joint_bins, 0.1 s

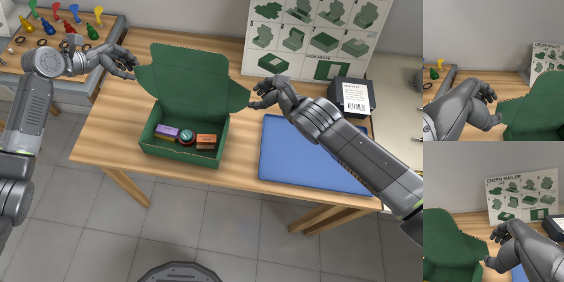R joints 99 57 -104 92 67 -29 90, 633 -243 980, 27 64 -72, 92 -39 0, 37, tips 15 21 124, 22 73 126, 4 73 125, -12 73 122, -27 75 110. L joints 67 13 -23 51 57 -63 24, 720 103 976, 1 -69 -72, -100 -1 0, 30, tips 15 -24 124, 21 -69 125, 4 -69 125, -12 -70 122, -27 -71 109. Torso joints 269. Base. Camera 213 -151 1528, 46 3 -89, 4 -100 -1

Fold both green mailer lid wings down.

127 126 129 127 126 127 130 98 128 128 128 128 128 128 128 128 128 128 128 128 128 128 128 128 127 128 128 127 128 129 79 128 128 128 128 128 128 128 128 128 128 128 128 128 128 128 128 128 128 128
